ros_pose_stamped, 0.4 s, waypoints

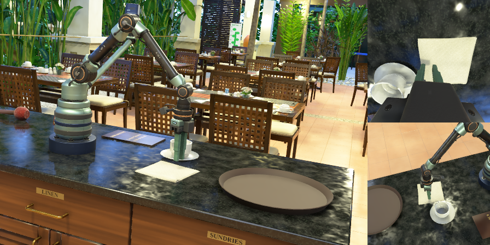R 433 19 44, -1 0 -100, -29 -96 0, 18. Camera 968 -1354 492, -35 91 -21, 92 37 8
pose: {position: {x: 0.4330, y: 0.0194, z: 0.0436}, orientation: {x: 0.989, y: -0.147, z: -0.004, w: 0.001}}
gripper: {position: 0.0184}

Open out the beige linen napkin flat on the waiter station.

pose: {position: {x: 0.4361, y: 0.0314, z: 0.0276}, orientation: {x: 0.998, y: -0.068, z: -0.004, w: 0.001}}
